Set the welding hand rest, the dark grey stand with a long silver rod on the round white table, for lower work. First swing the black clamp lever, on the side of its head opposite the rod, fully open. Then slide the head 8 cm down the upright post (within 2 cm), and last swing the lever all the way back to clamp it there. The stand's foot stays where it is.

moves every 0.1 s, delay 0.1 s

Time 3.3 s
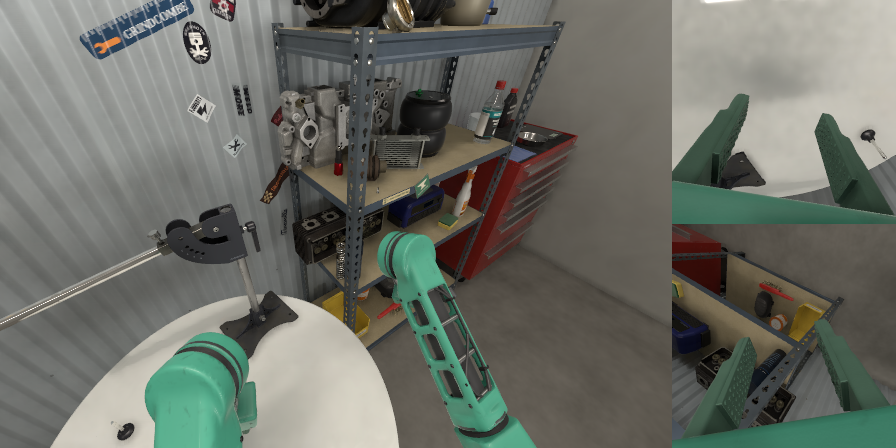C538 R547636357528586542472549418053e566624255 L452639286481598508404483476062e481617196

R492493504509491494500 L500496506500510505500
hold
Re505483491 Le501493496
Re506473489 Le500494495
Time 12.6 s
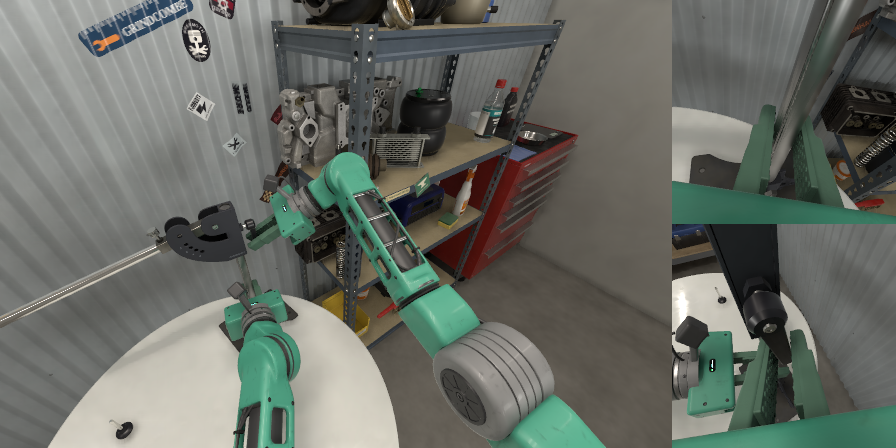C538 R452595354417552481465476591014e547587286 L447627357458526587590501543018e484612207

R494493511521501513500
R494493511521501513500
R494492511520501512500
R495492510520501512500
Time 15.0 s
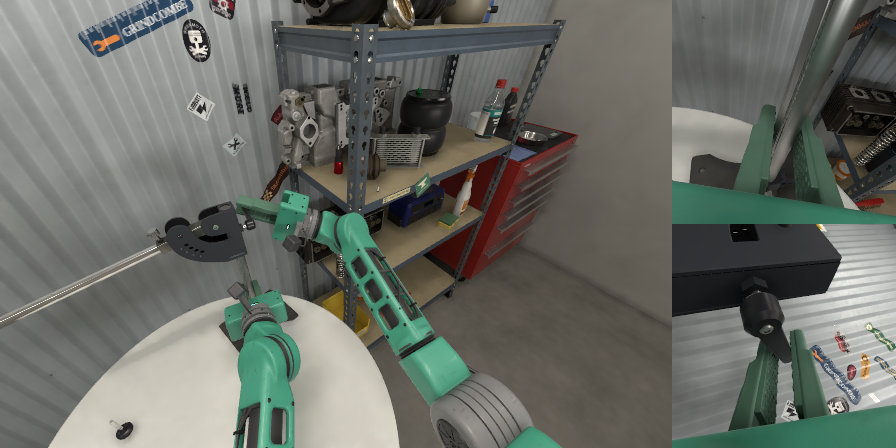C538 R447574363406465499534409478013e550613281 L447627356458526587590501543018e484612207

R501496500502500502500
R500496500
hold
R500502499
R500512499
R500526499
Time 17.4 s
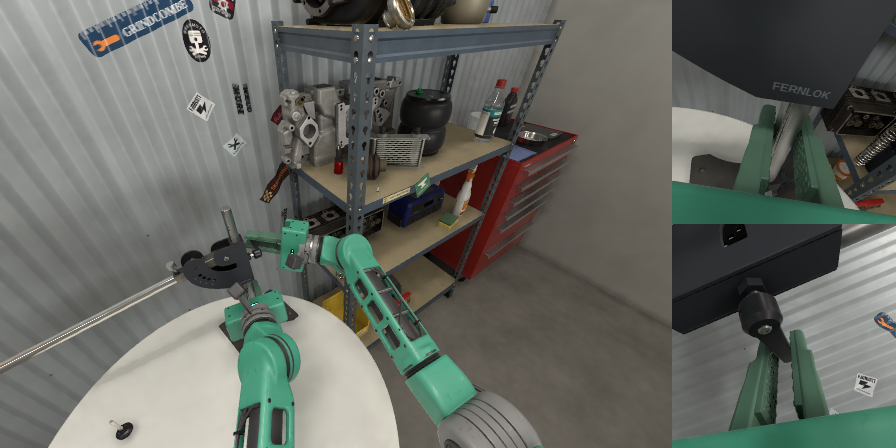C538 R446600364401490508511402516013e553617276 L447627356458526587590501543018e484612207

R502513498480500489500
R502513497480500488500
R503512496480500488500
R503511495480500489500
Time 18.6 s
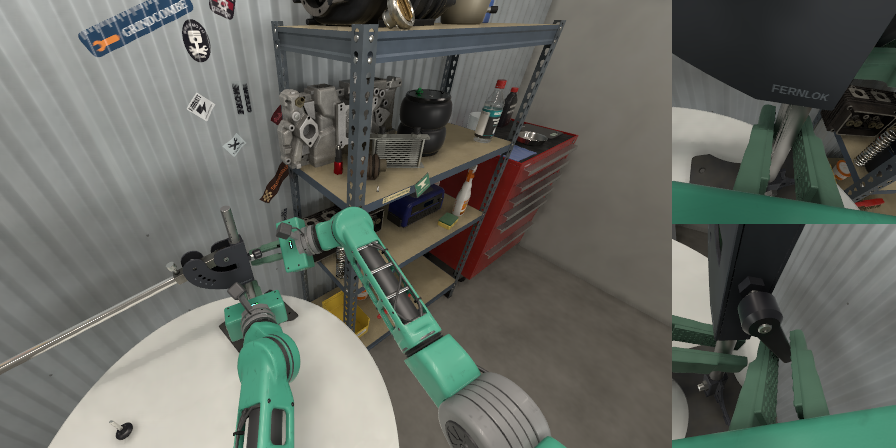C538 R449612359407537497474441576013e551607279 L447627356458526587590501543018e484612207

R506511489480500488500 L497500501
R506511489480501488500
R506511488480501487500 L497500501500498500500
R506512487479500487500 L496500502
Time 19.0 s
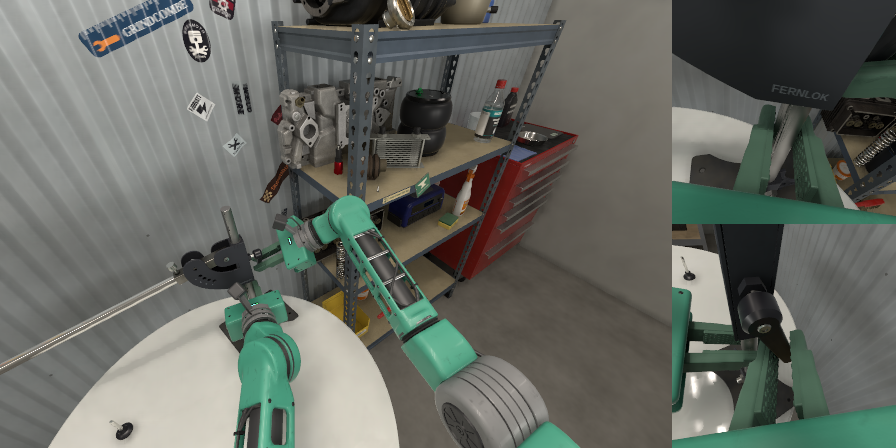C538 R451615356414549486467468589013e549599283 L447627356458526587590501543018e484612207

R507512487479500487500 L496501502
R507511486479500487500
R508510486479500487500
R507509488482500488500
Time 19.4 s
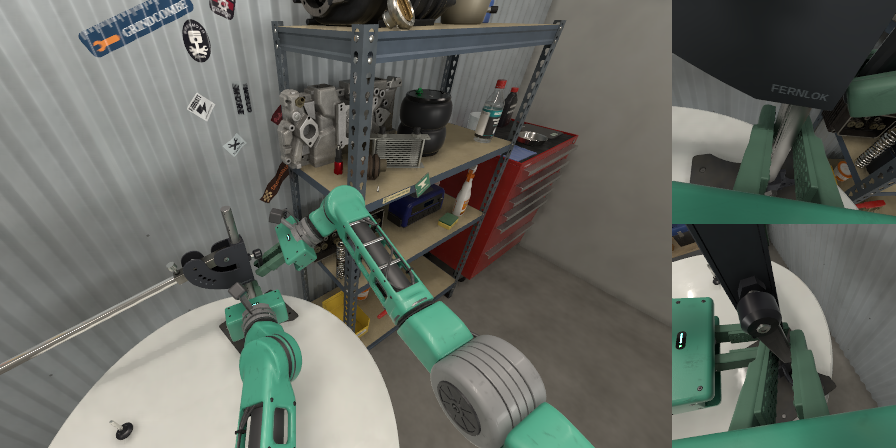C538 R453616353420555475464491593013e548593286 L447627356457526587590501544018e484612207

R505508490487500491500
hold
hold
R503507494496501497500 L496501503
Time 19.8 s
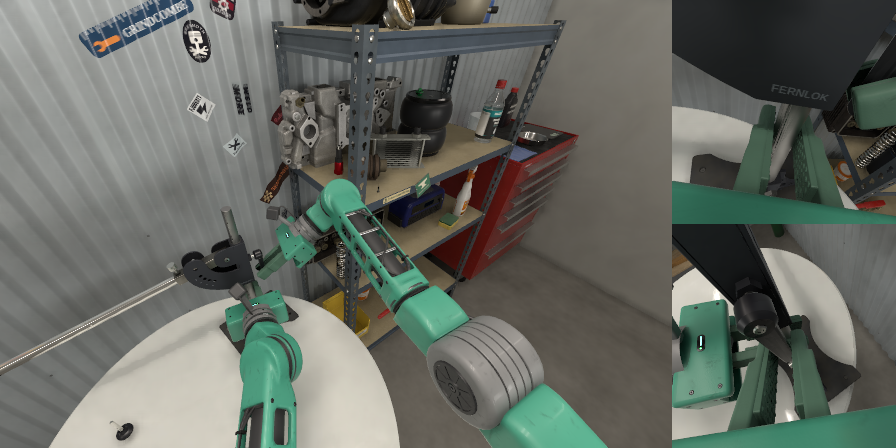C538 R455616351426558467464508593014e546588289 L447627356457526587590501544018e484612207

hold
R503507494496500497500
hold
hold
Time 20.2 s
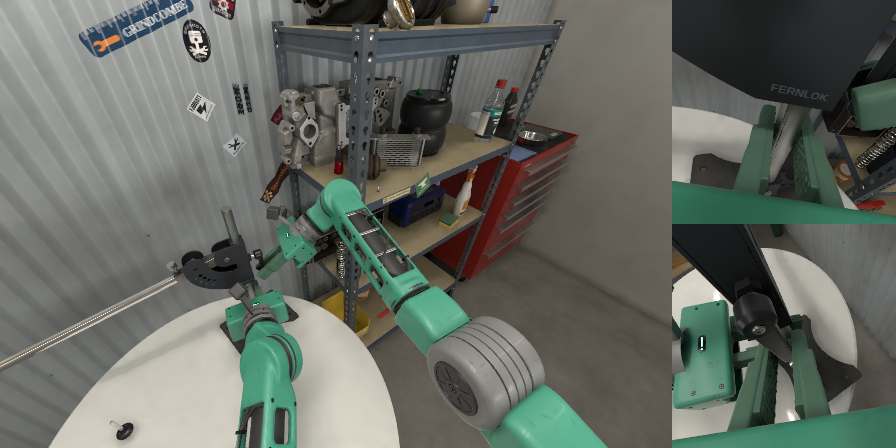C538 R455616351426558467465508593014e546588289 L447627356457526587590501544018e484612207

hold
R501505496497500498514 L497500501500499500518
R501502498497500498519 L498499500500499500524
hold
hold
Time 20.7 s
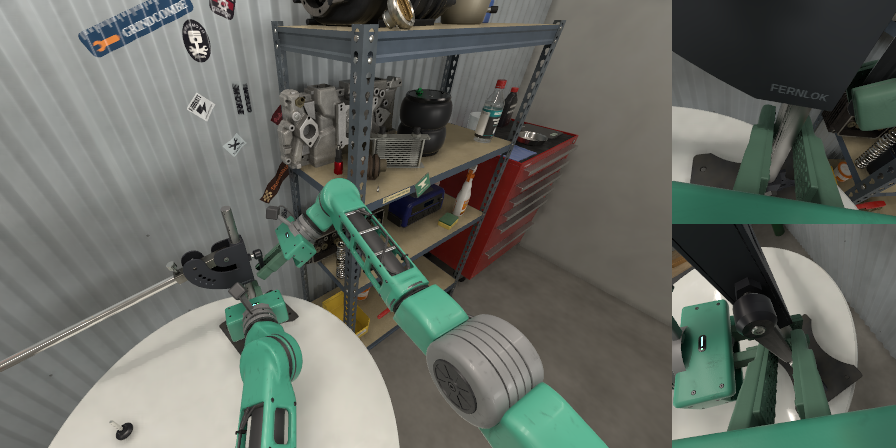C538 R455616350426558466464509593017e546587289 L447627356457526587590501544018e484612207

R500500499
hold
hold
hold
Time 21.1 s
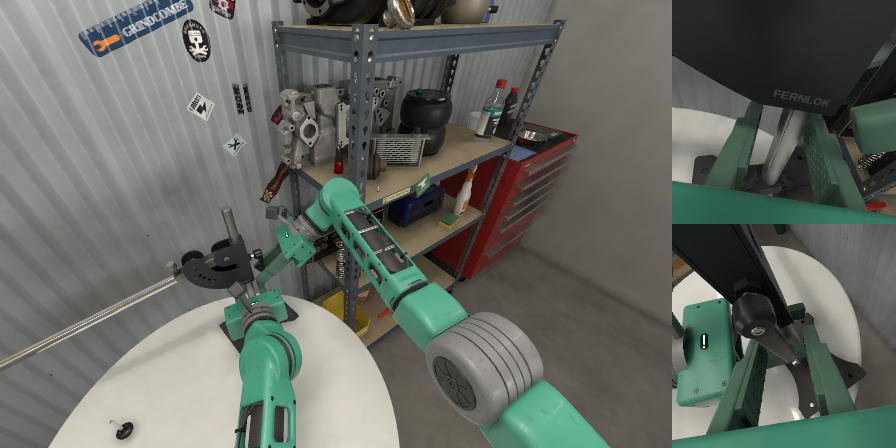C538 R455616350427559465465511593033e546586289 L447626357456526586589501545042e484612207

hold
R501499501 L501500498500500500508
R508494504 L506497489
R517489506500500500516e507502503 L512494478500500500518
R526484501 L518490467
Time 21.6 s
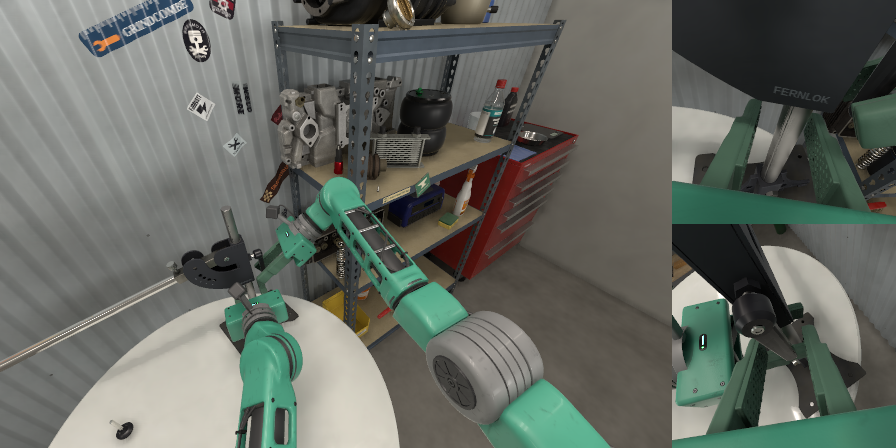C538 R456615351427559465465511593033e547586290 L448626354456526586589501545044e485615204

R531484492499500500526 L521489460
R535485478 L524486453
R536490467e522522469 L524485451
R533494460 L521486456
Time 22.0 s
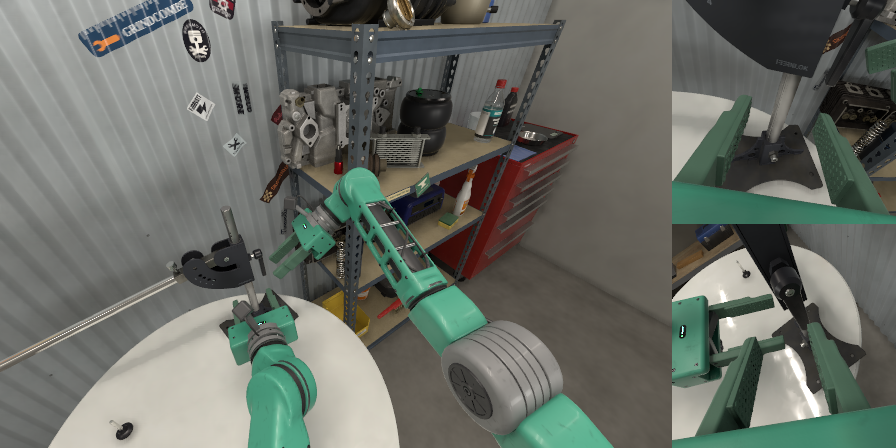C538 R468609347427558465465512593052e554591283 L456621338457526586589501545060e489622188

R525497462 L515490466
R515497476 L508494482
R506499490
hold
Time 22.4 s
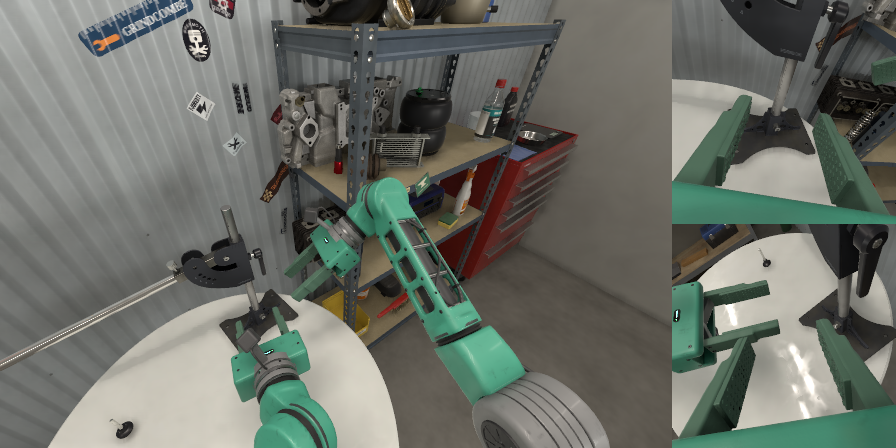C538 R477608335427558465465512593059e559596274 L462618327457526586589501545060e490624180

hold
hold
hold
hold
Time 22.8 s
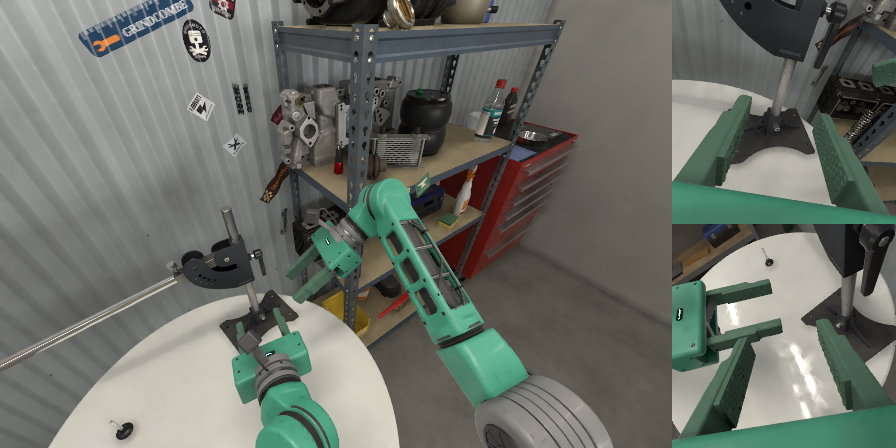C538 R477608335427558465465512593059e559596274 L462618327456526586589501545060e490624180

hold
R499501499
hold
hold
hold
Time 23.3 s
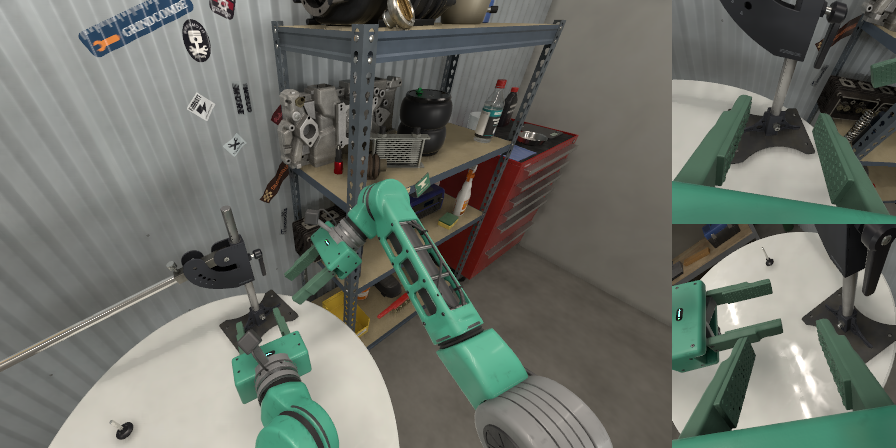C538 R477608335427558465465512593059e559597274 L461618327456526586589501545060e490624180

hold
hold
hold
hold
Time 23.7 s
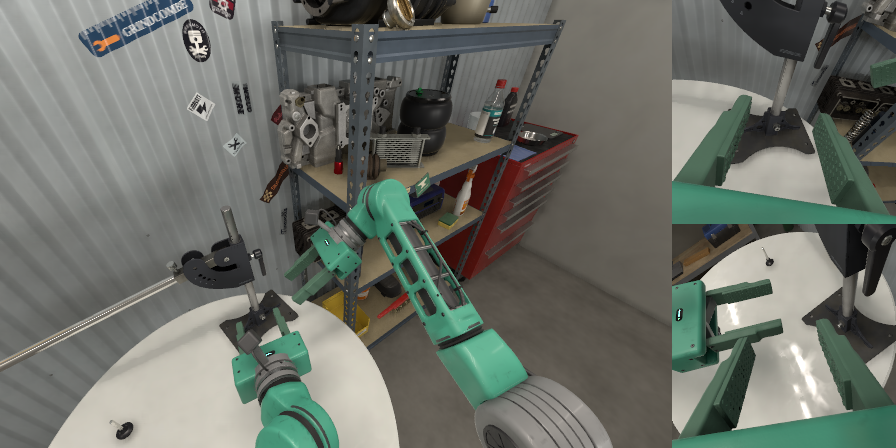C538 R477608335427558465465512593059e559597274 L461618327456526586589501545060e490624180

hold
hold
hold
hold
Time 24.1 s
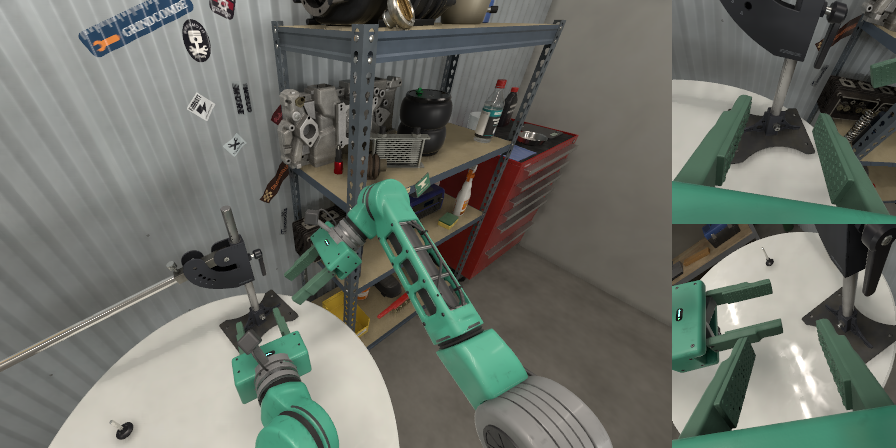C538 R477608335427558465465512593059e559597274 L461618327456526586589501545060e490624180

done
